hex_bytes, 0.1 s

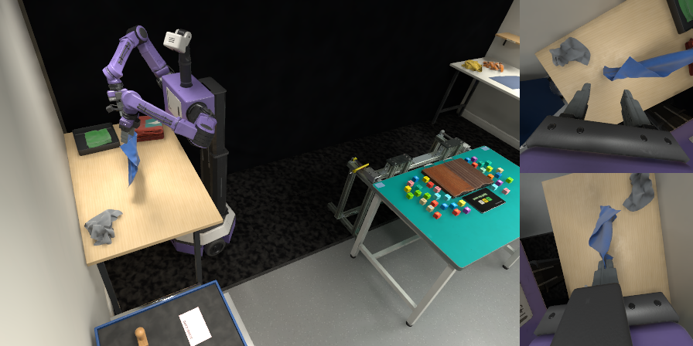R -633 1000 1566, 18 92 -35, -89 0 -45, 2. L -543 984 1348, -25 97 5, 19 0 98, 56. Base. Camera 2219, 5 65 76, 100 -8 0

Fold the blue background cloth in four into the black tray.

7F87F67F17F27A87F9FEB7CD7D782E7D48A588F67B800800800
